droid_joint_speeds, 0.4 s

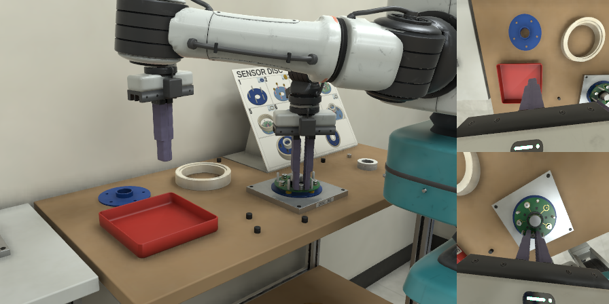R joints 84 6 -93 98 -96 88 -51, 366 46 882, 0 0 -100, -60 -80 0, 12. L joints 102 54 -99 91 -83 90 -136, 498 320 973, 0 0 -100, 13 -99 0, 0. Torso joints 366. Base. Camera -253 765 1236, 74 -61 -29, -63 -77 0

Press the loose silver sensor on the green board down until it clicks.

[0.02, 0.00, 0.02, 0.01, 0.03, 0.02, 0.01, 0.83, 0.00, 0.00, 0.00, 0.00, 0.00, 0.00, 0.00, 1.00, 0.000, 0.000, 0.000, 0.000]
